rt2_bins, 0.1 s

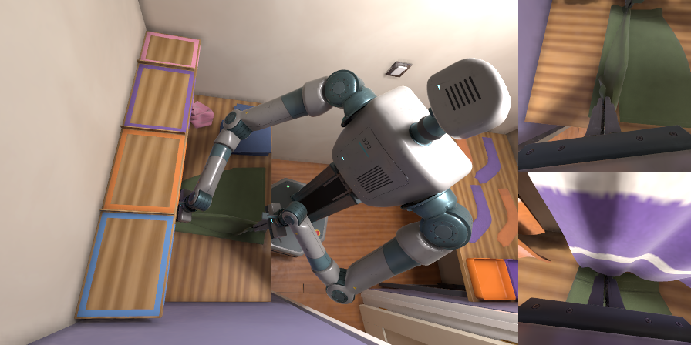R 724 -289 50, 51 -26 -82, -50 -87 -4, 5. L 427 -31 129, 35 -12 -93, -34 -94 0, 4. Base. Camera 657 3 1202, -32 -21 -92, -85 50 17

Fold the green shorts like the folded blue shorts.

0 128 129 128 128 128 128 255 128 129 128 128 128 128 254 125 124 128
